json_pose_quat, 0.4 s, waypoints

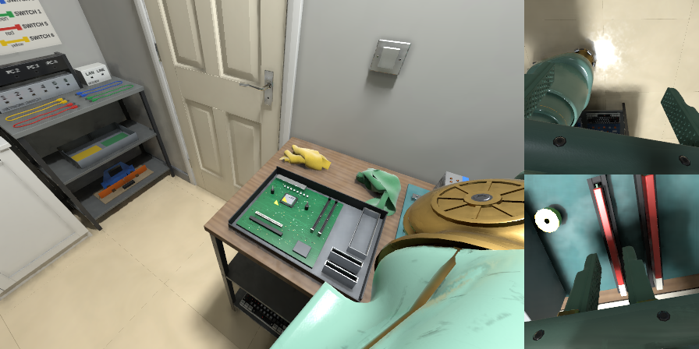R -67 -670 68, 0 0 -100, -97 -24 0, 24. L 221 519 218, 1 0 -100, 100 0 1, 110. Base. Head -43 43. Camera 124 -57 567, 54 -50 -68, -68 -73 0
{"right": {"position": [-0.067, -0.670, 0.068], "rotation": [0.002, -0.787, 0.617, 0.000], "gripper": 0.024}, "left": {"position": [0.221, 0.519, 0.218], "rotation": [0.001, 0.706, 0.709, 0.003], "gripper": 0.110}, "base": [0.000, 0.000, 0.000], "head": [-0.752, 0.749]}

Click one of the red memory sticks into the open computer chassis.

{"right": {"position": [-0.069, -0.670, 0.043], "rotation": [0.001, -0.787, 0.617, 0.000]}, "left": {"position": [0.222, 0.519, 0.218]}}
